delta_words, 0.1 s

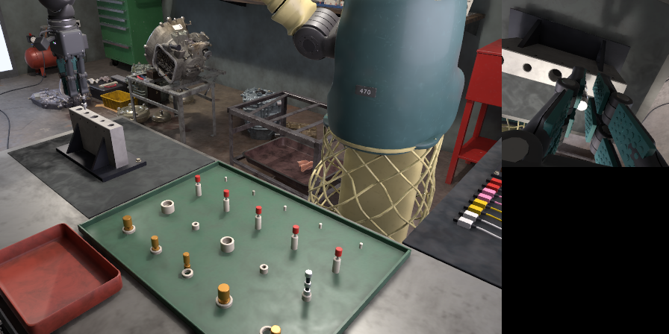R -458 325 1039, 0 100 0, -73 0 68, 12. Camera 522, 0 48 88, 100 0 0

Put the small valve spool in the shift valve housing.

R right 1 down 13 tipaway 0 close 5
